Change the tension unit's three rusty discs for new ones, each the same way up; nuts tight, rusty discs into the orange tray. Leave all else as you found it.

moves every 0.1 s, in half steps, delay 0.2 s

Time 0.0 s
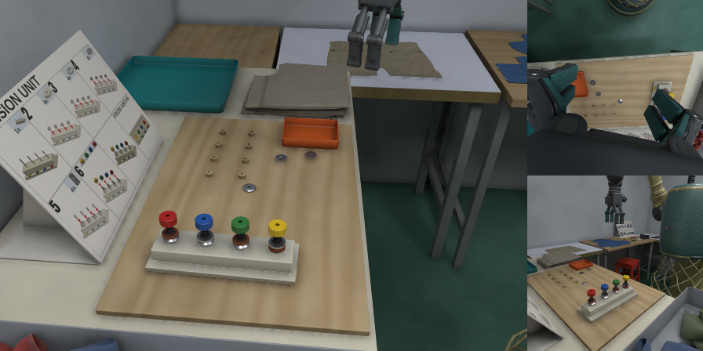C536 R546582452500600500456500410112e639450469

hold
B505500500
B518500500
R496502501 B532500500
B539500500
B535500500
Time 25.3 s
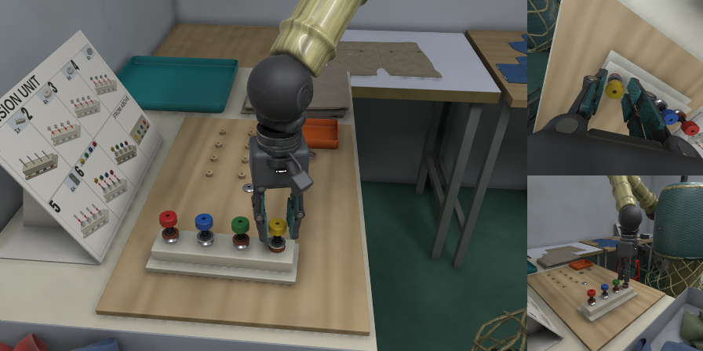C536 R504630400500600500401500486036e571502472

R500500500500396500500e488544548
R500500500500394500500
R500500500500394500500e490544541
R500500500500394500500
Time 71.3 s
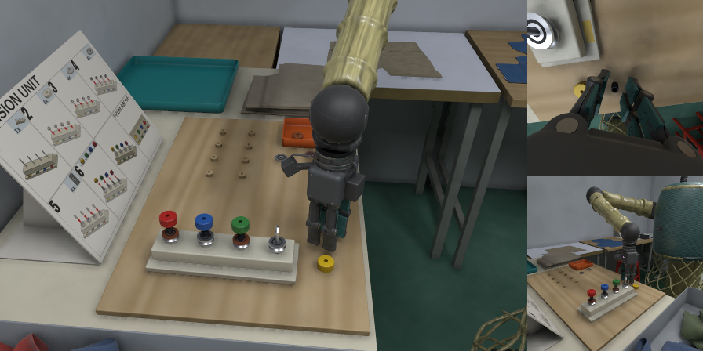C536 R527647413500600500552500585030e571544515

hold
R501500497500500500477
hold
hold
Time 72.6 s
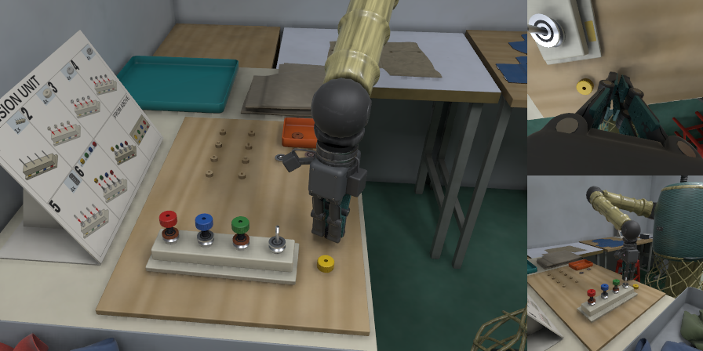C536 R527643413500600500552500585005e571543516

R472436484e499468485
R456430476e493468473
R448438469e485480461
R446456465e482490458
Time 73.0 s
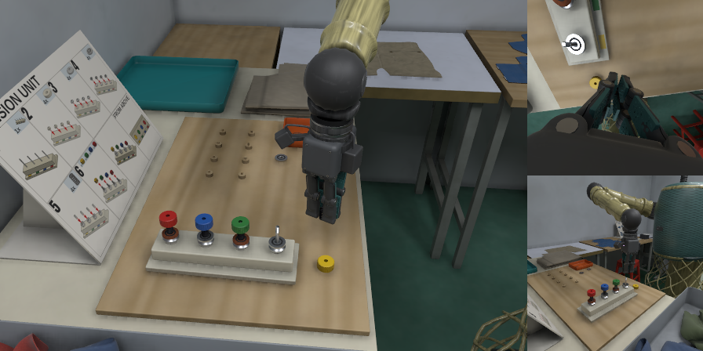C536 R523630410500600500552500585005e572537515

R445476468e481496456
R449492473e480508458
R459504478
R469512483
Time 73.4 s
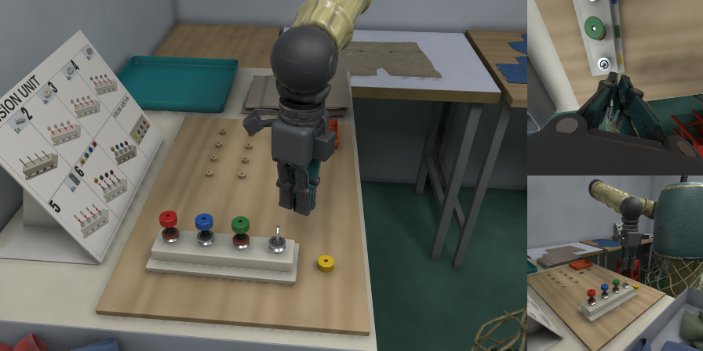C536 R511622404500600500552500585005e568534506

R482516489
R492516496
R497510499
R499506498
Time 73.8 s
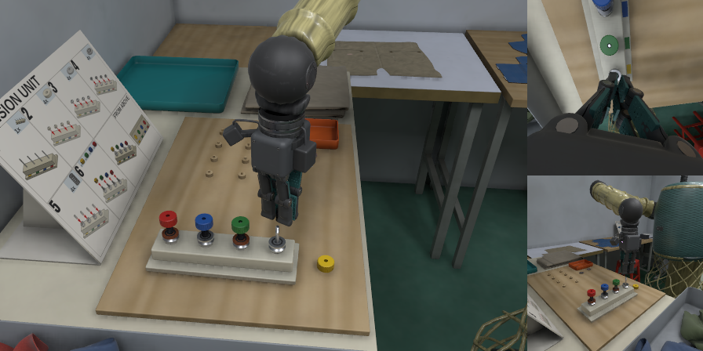C536 R505624400500600500552500585005e565537500

hold
hold
R500500500
hold
hold
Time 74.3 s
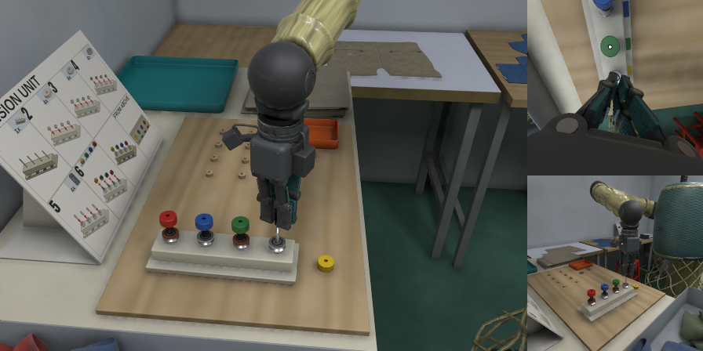C536 R505625400500600500552500585005e565537500

R500500500
R499502503
R499506503
R500510500
R499510498
R500510500
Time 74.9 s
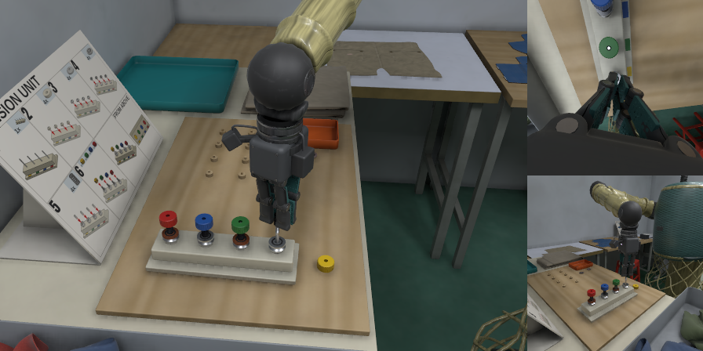C536 R505626401500600500552500585005e565538500

R500506500
hold
hold
R502508499
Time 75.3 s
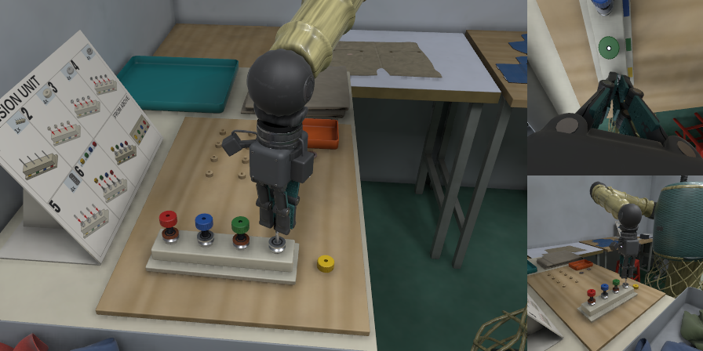C536 R505628400500600500552500585005e565539500

R502520499
R500526500
R500526500e495522497
R500520500
R500514500
